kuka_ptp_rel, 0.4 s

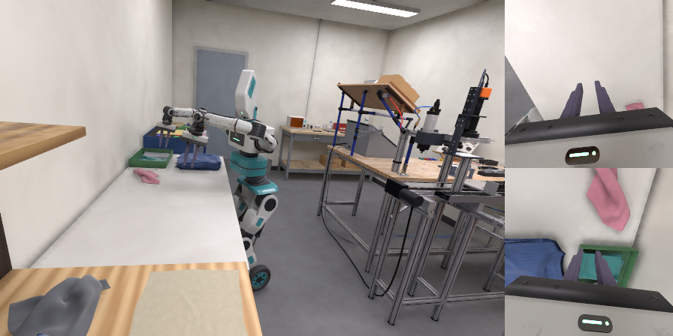R joints 120 56 -114 83 -83 89 -42, 531 -415 1012, 13 -11 -98, 90 -41 17, 30. L joints 119 41 -104 89 106 -85 -73, 536 208 1052, 19 -7 -98, 85 -48 20, 30. Torso joints 331. Base. Camera 945 1485 1455, -51 -81 -29, -85 51 9

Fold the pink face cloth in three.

R: PTP_REL {A1 -7.54, A2 -8.00, A3 1.32, A4 -4.47, A5 2.81, A6 -5.84, A7 12.19}
